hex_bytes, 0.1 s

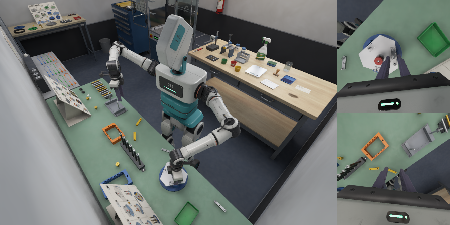R -348 825 973, 0 100 0, 10 0 99, 43. L 38 1008 443, 0 100 0, 17 0 -98, 27. Base. Camera 1935, 0 71 70, 100 0 0

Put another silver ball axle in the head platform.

800800800800800800A987F675C7397FF7FC856C8F800800800
